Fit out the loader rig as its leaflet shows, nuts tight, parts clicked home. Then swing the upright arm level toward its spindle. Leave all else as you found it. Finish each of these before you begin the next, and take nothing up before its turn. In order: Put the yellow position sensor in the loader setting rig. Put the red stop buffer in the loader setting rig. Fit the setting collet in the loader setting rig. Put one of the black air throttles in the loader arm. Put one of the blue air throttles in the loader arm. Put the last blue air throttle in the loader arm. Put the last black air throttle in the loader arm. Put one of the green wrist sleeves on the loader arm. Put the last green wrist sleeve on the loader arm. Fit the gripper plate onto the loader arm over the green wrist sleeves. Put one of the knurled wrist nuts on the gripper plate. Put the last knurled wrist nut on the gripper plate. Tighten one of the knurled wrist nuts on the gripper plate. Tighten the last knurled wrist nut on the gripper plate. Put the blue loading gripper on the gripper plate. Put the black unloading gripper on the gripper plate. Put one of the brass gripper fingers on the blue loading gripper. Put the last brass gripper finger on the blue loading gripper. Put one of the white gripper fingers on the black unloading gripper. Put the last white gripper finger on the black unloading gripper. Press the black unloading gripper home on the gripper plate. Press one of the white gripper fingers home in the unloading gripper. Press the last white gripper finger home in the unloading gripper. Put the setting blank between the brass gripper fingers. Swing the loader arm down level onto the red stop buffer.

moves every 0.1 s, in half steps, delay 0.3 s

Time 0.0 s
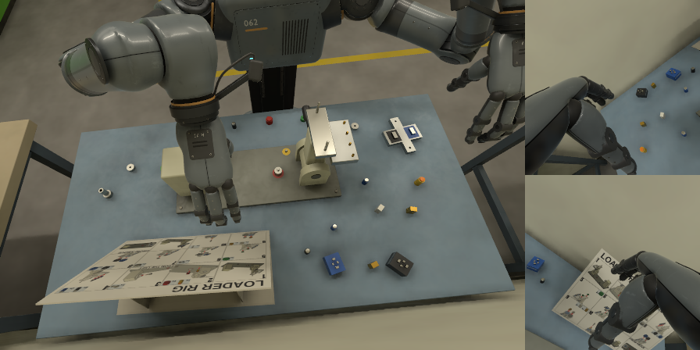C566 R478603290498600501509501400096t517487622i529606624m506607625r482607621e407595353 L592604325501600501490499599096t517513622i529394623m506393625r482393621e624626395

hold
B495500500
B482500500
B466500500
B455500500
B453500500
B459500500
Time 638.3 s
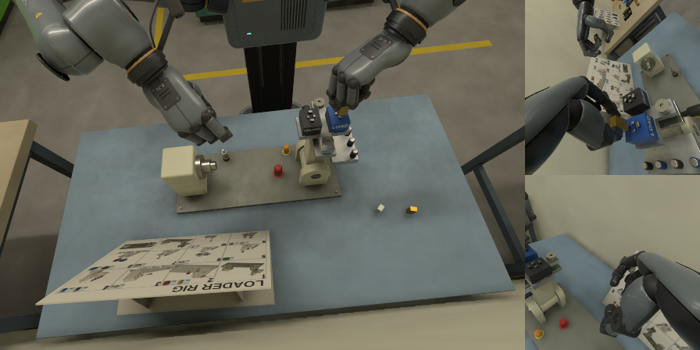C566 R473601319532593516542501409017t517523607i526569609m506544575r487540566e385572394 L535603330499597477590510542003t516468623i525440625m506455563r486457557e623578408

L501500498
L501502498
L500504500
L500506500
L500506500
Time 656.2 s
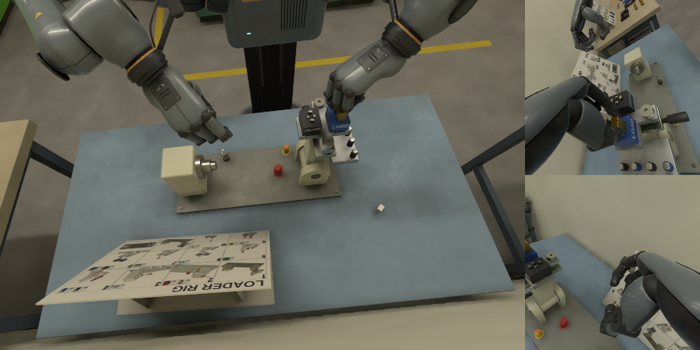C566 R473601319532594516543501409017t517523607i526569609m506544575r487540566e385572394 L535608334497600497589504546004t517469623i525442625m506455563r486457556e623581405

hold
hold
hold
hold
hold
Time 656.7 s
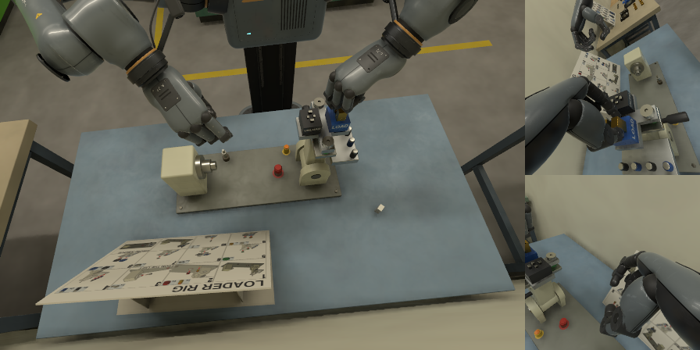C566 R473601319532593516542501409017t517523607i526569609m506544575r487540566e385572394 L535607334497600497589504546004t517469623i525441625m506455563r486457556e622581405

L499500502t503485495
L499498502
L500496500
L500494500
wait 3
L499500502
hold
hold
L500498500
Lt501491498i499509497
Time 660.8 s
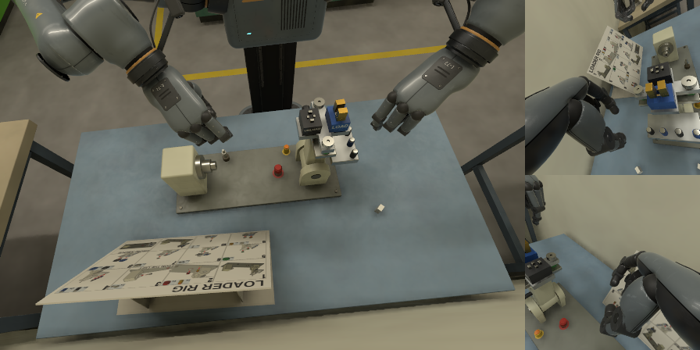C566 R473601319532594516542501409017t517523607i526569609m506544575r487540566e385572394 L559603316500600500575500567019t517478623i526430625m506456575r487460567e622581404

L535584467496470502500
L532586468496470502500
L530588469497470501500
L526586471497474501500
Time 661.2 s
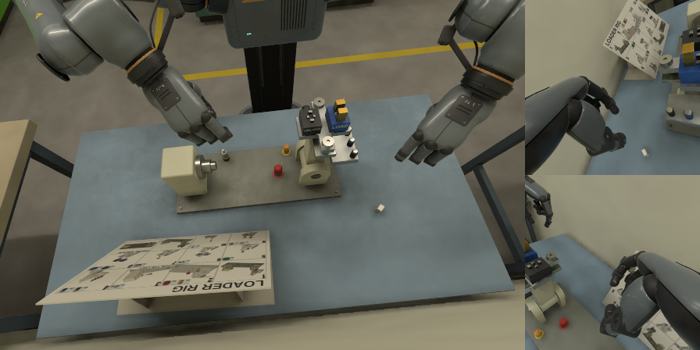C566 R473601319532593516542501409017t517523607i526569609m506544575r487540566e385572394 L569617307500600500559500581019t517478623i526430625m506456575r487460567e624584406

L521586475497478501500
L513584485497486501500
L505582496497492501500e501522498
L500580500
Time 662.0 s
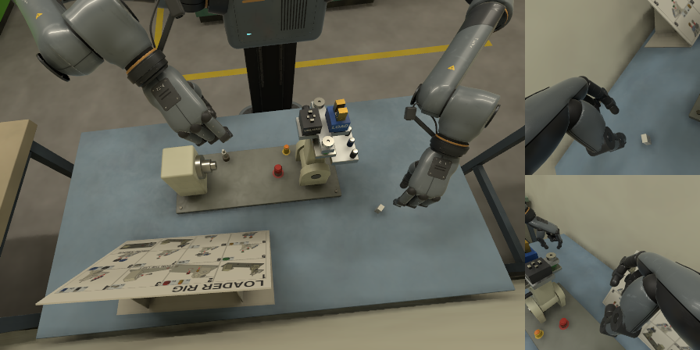C566 R473601319532593516542501409017t517523607i526569609m506544575r487540566e385572394 L577653299499600497536503593019t517478623i526430625m506456575r487460567e624596404

L497542501
L497534501
L499530502
L499522502
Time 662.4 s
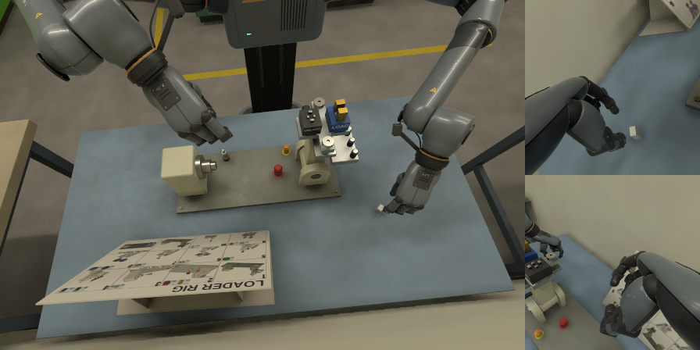C566 R473601319532594516542501409017t517523607i526569609m506544575r487540566e385572394 L577665299499600497536503593019t517478623i526430625m506456575r487460567e624601404

L499514502
hold
hold
hold
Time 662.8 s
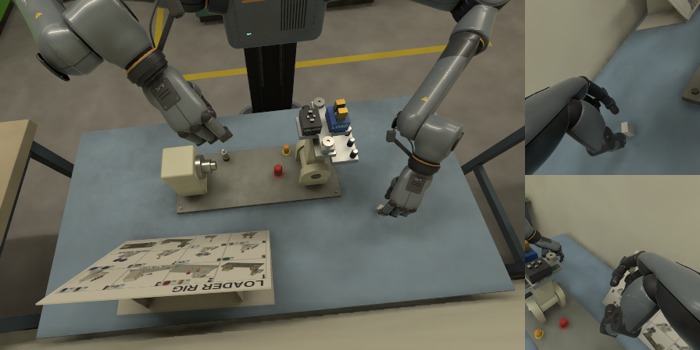C566 R473601319532593516542501409017t517523607i526569609m506544575r487540566e385572394 L576672300499600497536503593019t517478623i526430625m506456575r487460567e624604403

L500502500
L499506497500498500500
L499510497500496500500
L499514497500496500500
L500516500500496500500
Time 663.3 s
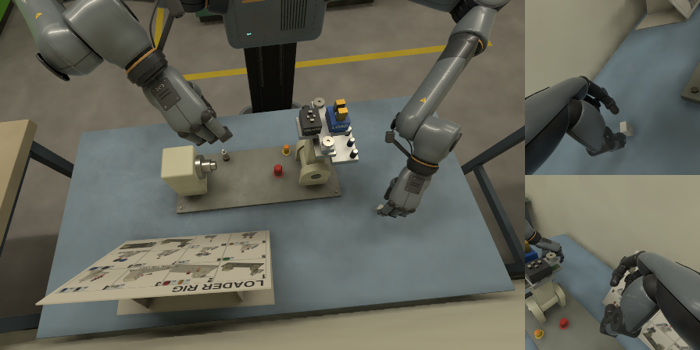C566 R473601319532593516542501409017t517523607i526569609m506544575r487540566e385572394 L576673299499600497536503593019t517478623i526430625m506456575r487460567e623605403

L500514500
L500514500
L500514500
L500514500
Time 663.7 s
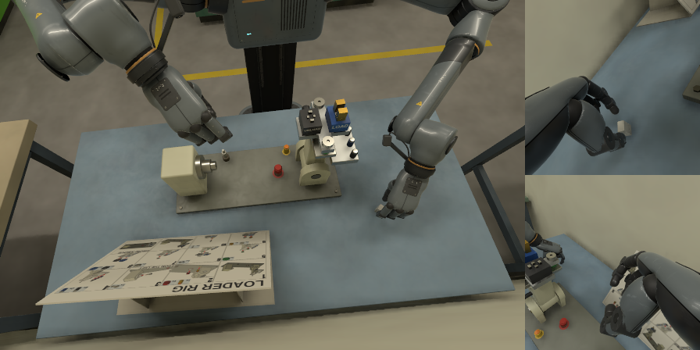C566 R473601319532593516542501409017t517523607i526569609m506544575r487540566e385572394 L576676299499600497533503594019t517478623i526430625m506456575r487460567e623607402

L500512500
L500510500
L500508500
hold
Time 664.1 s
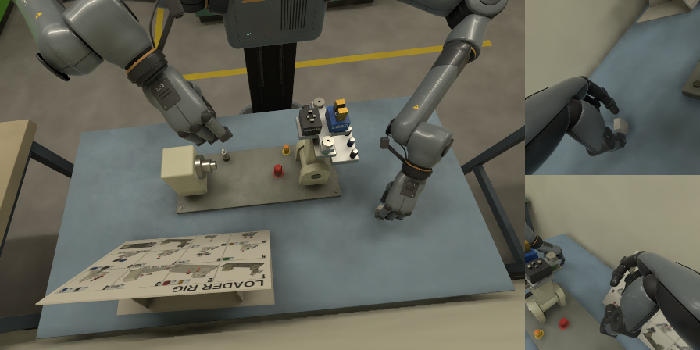C566 R473601319532593516542501409017t517523607i526569609m506544575r487540566e385572394 L576679299499600497533503594019t517478623i526430625m506456575r487460567e623608402

hold
hold
Lt500496500i500504500
hold
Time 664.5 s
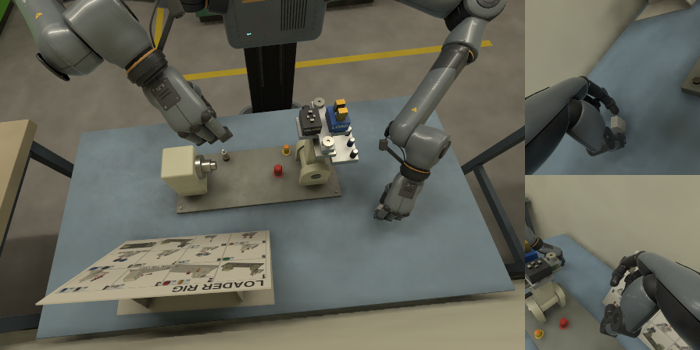C566 R473601319532593516542501409017t517523607i526569609m506544575r487540566e385572394 L576680299499600497533503594019t517478623i526430625m506456575r487460567e622609402

Lt500496500i500504500
Lt500497500i500504500
Lt500497500i500504500
Lt500497500i500504500
Lt500497500i500505500
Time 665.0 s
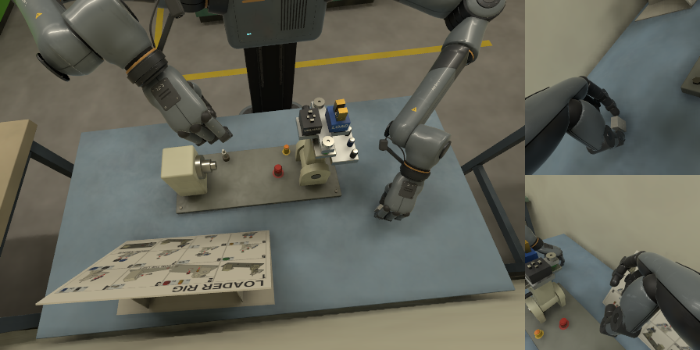C566 R473601319532593516542501409017t517523607i526569609m506544575r487540566e385572394 L576680299499600497533503594012t517473623i525434625m506456575r487460567e622609402

Lt500497500i500505500
Lt500497500i500505500
Li500503499
Lt501491498i500508497m500500497r500500498
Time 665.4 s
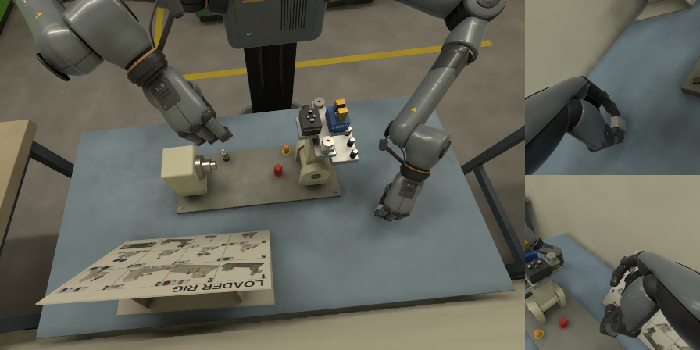C566 R473601319532593516542501409017t517523607i526569609m506544575r487540566e385572394 L576680299499600497533503594007t517471623i525439625m506456575r487460567e622609402

Lt502485495i499513494r500500497
Li499514494m500500497
Lt502484495i499515494m500500497r500500497
Lt503485496m500500497r500500497
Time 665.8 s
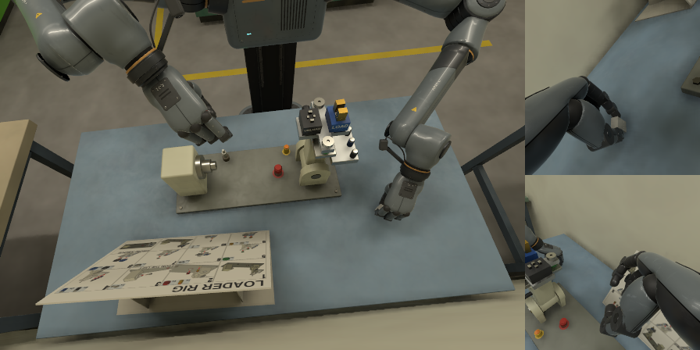C566 R473601319532593516542501409017t517523607i526569609m506544575r487540566e385572394 L576680299499600497533503594004t516469623i525441625m506456573r487460565e622609402

Lm500500497r500500497
Lm500500497r500500497
hold
Lm500500497r500499497
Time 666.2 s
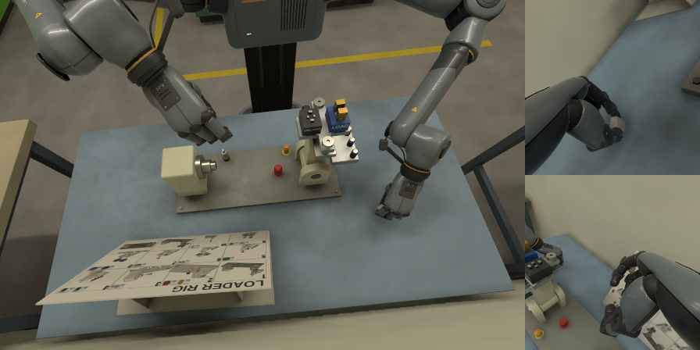C566 R473601319532593516542501409017t517523607i526569609m506544575r487540566e385572394 L576680299499600497533503594004t515469623i525441624m506456569r487460561e622609402

L500498500
L500494500m500500497
L500486500m500499498r500499499
L499478502
L499466502e503476502
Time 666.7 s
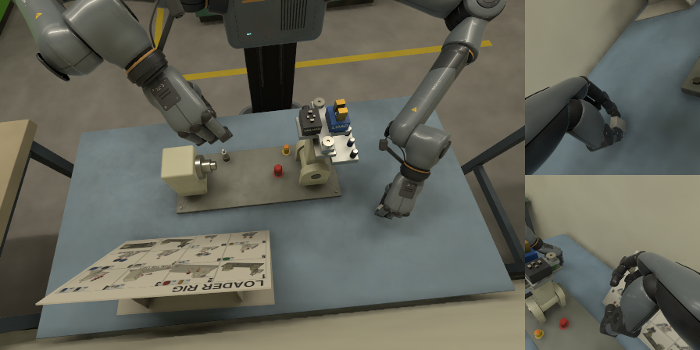C566 R473601319532593516542501409017t517523607i526569609m506544575r487540566e385572394 L576680299499600497533503594004t516469623i525441624m506456566r487459558e622609402

L502454501500502500500
L503438499500504500500
L502422497500508500500
L503408495500510500500
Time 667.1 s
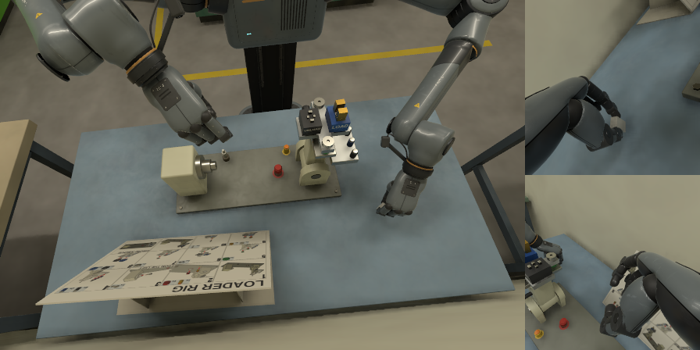C566 R473601319532593516543501409017t517523607i526569609m506544575r487540566e385572394 L576676299499600497533503594004t516469623i525441624m506455564r487458557e623606402

L503404495500508500500
L498402499502510501500
L492404502502512501500t505485496r500499499
L480406507500516500500
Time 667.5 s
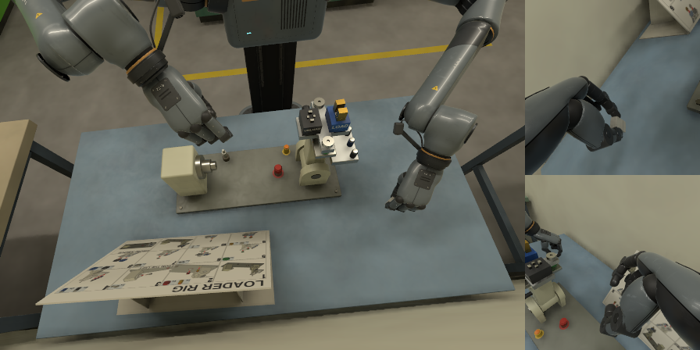C566 R473601319532593516543501409017t517523607i526569609m506544575r487540566e385572394 L577657298499600496538504592004t516469623i525441624m506455564r487458557e624596404

L467414513500520500500
L456418516502522501500e493472492
L453418517502524501500
L451416518500524500500
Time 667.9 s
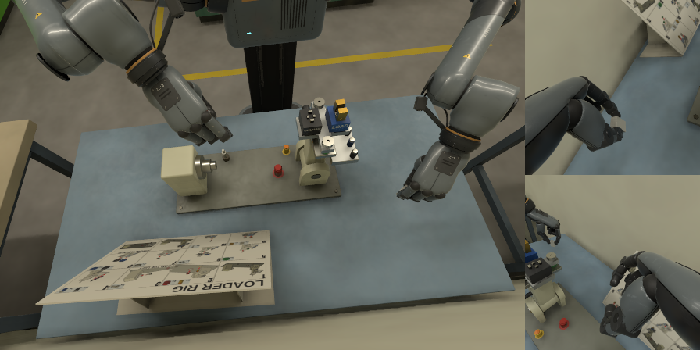C566 R473601319532593516542501409017t517523607i526569609m506544575r487540566e385572394 L574636299498600496548504588004t517469623i525441624m506455564r486457556e624590404

L450420519500524500500
L450420519500524500500
L450420519502524501500
L450424522503522499500
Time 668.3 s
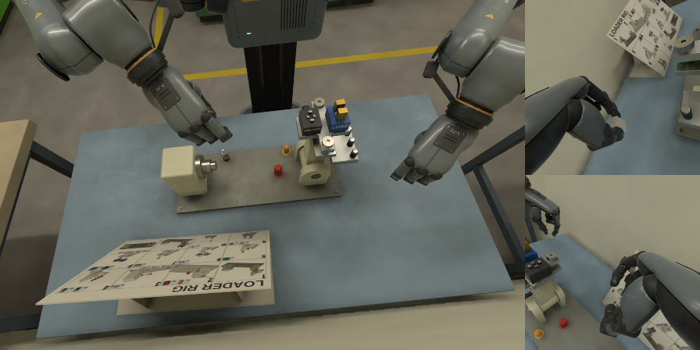C566 R473601319532593516542501409017t517523607i526569609m506544575r487540566e385572394 L563618303498600497562504578004t517469623i525441624m506455564r486457556e622585401

L449428524500522500500
L447442527500520500500
L446464533500516500500e487484486
L442482540502514501500
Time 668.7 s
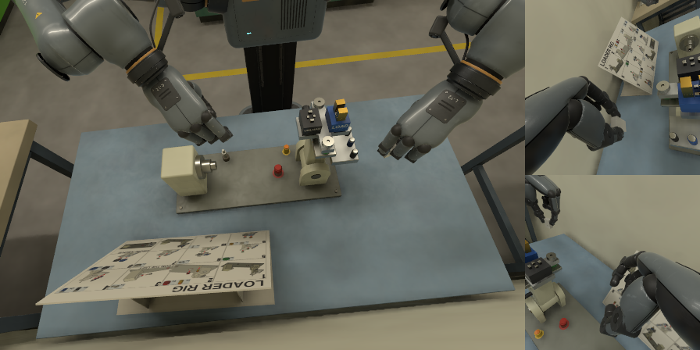C566 R473601319532594516542501409017t517523607i526569609m506544575r487540566e385572394 L553604307497600498574503567004t517469623i525441624m506455564r486457556e619583396

L442494545502512501500
L440500548500510500500
L440502548500510500500
L443504543500510500500
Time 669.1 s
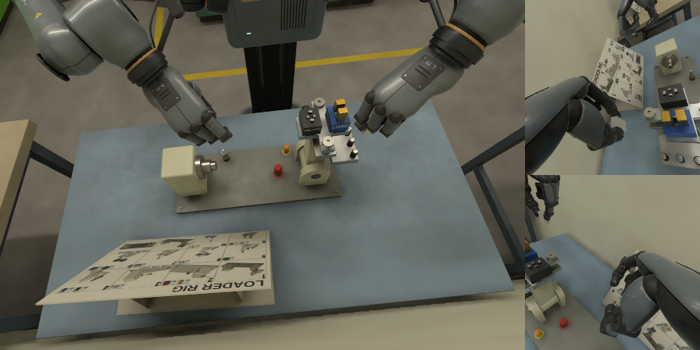C566 R473601319532593516542501409017t517523607i526569609m506544575r487540566e385572394 L541595314497600498582503557004t517469623i525441624m506455564r486457556e616580393

L448506537500508500500
L459510527501506503500e494496494
L471516514
L482522503500502500500
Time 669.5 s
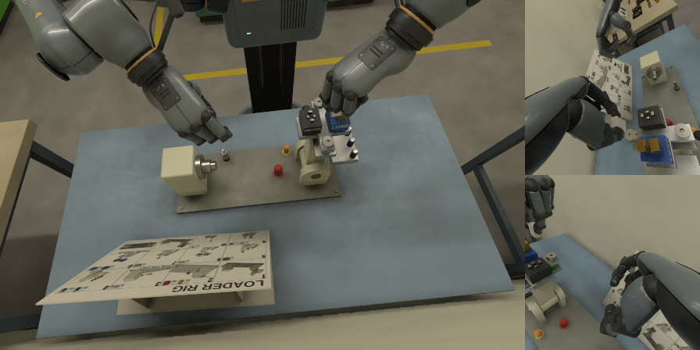C566 R473601319532593516543501409017t517523607i526569609m506544575r487540566e385572394 L527595325498600498587503550004t517469623i525441624m506455564r486457556e614579390

L488522500
L494522499
L497520501
L500514500
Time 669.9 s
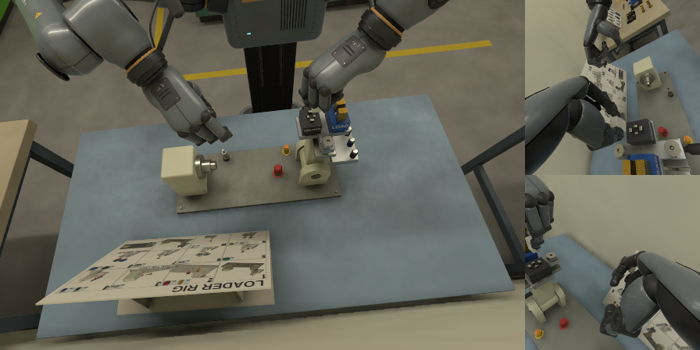C566 R473601319532593516542501409017t517523607i526569609m506544575r487540566e385572394 L521599328497600498588503548004t517469623i525441624m506455564r486457556e614580389

L503508499
L500504500
hold
hold
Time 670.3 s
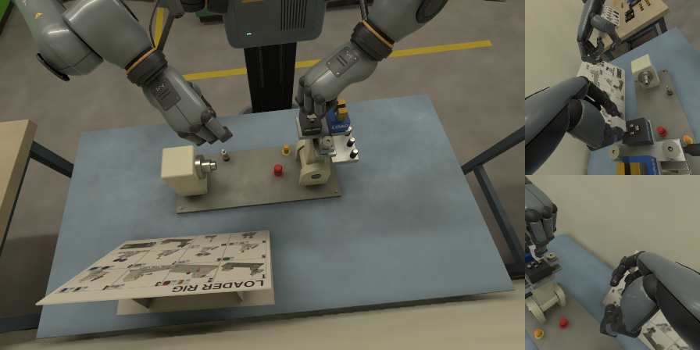C566 R473601319532593516542501409017t517523607i526569609m506544575r487540566e385572394 L520603328497600498588503548004t517469623i525441624m506455564r486457556e614581389

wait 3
L502502501
hold
L500504500500502500500
L500506500
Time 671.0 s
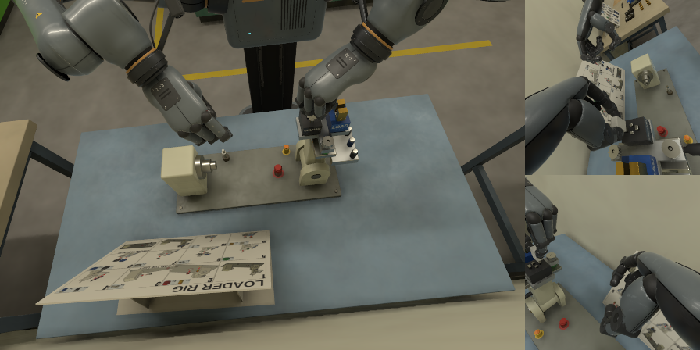C566 R473601319532593516542501409017t517523607i526569609m506544575r487540566e385572394 L520603328497600498588503548004t517469623i525441624m506455564r486457556e614581389

L500506500499504502500
L501506498
L500506500500502500500
L500506500
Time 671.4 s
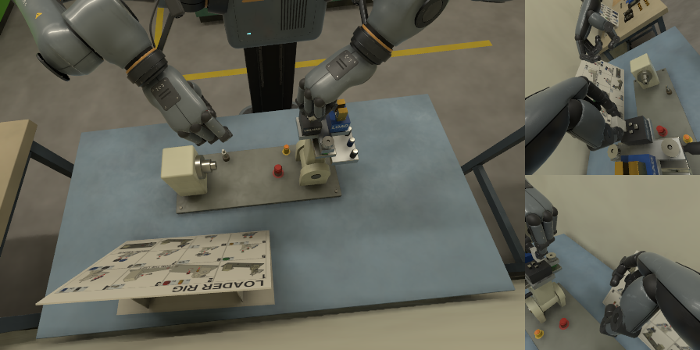C566 R473601319532593516542501409017t517523607i526569609m506544575r487540566e385572394 L521604328497600498588503547004t517469623i525441624m506455564r486457556e614582389

L500506500
L500506500
L499504502
L501504503
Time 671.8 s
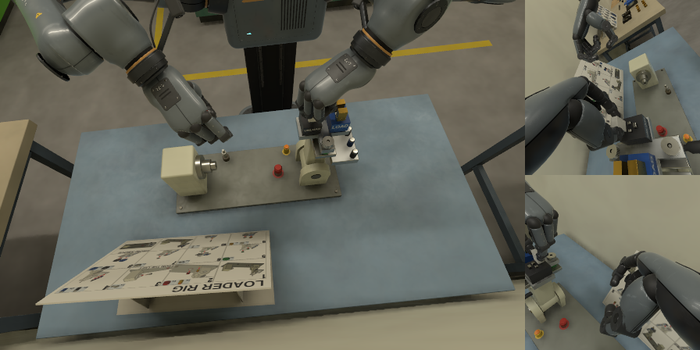C566 R473601319532593516542501409017t517523607i526569609m506544575r487540566e385572394 L521605328497600498589504545004t517469623i525441624m506455564r486457556e615582389

L500506500
L500506500
L500504500
L500504500
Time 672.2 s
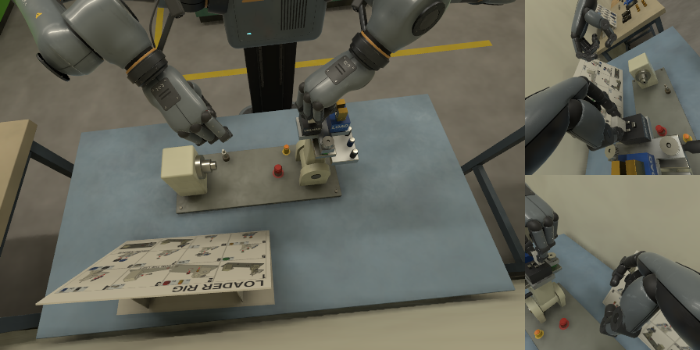C566 R473601319532593516542501409017t517523607i526569609m506544575r487540566e385572394 L521607328497600498589504545004t517469623i525441624m506455564r486457556e615583390

L500504500
L500506500
L501508498
L500508500
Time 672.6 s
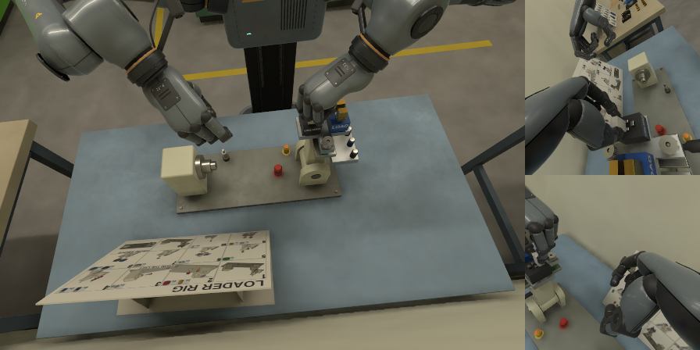C566 R473601319532593516542501409017t517523607i526569609m506544575r487540566e385572394 L521607328497600498589504545004t517469623i525441624m506455564r486457556e615583390

L500508500
L501510498
L500500500
hold
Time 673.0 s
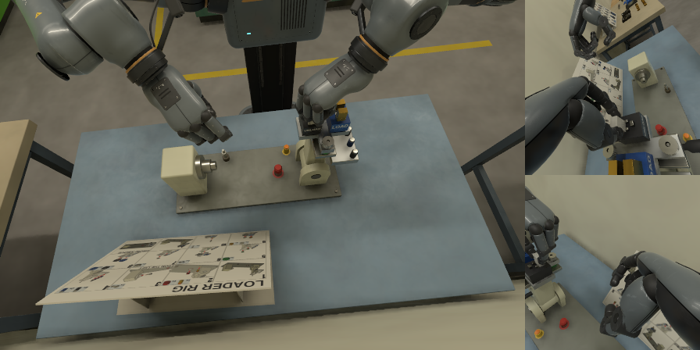C566 R473601319532594516542501409017t517523607i526569609m506544575r487540566e385572394 L520608328497600498589504545004t517469623i525441624m506455564r486457556e615583390

hold
hold
hold
hold
L501500498
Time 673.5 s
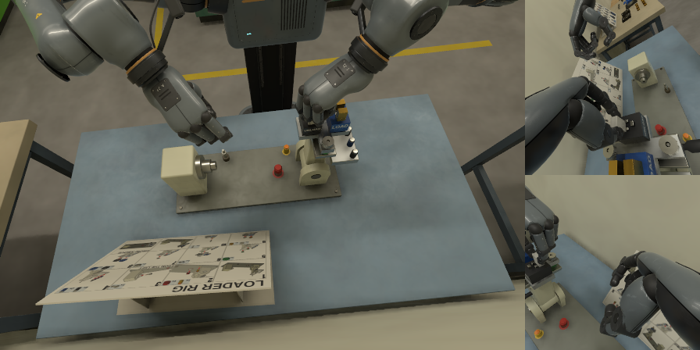C566 R473601319532593516542501409017t517523607i526569609m506544575r487540566e385572394 L520608328497600498589504545004t517469623i525441624m506455564r486457556e615583389

L500498500
hold
L500496500
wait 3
Lt501492498i499507498
Lt500499500i500501500
Lt500501500i500499500
Lt500502500i500499500
Lt500502500i500498500
Lt500502500i500498500
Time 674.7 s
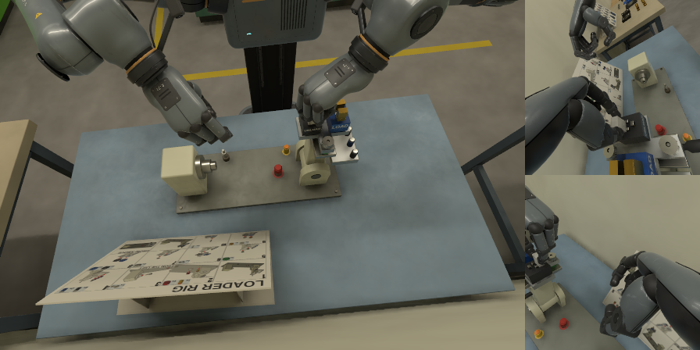C566 R473601319532593516542501409017t517523607i526569609m506544575r487540566e385572394 L520607328497600498589504545006t517470624i525439625m506455564r486457556e615583389

Lt501507500i501492500m500501504r500501504
Li501492500m500500506r500503506
Lt500505500m500500506r500502507
Lm500500506r500501506
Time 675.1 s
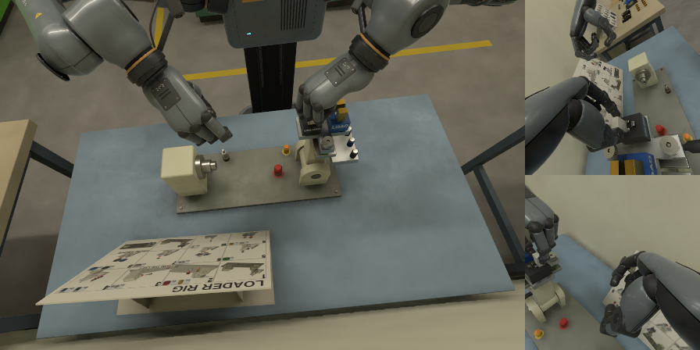C566 R473601319532593516542501409017t517523607i526569609m506544575r487540566e385572394 L520607328497600498589504545012t517474624i525436625m506455565r486457557e615583389

Lm500501505r500500504
Lm500501504r500500503
hold
hold
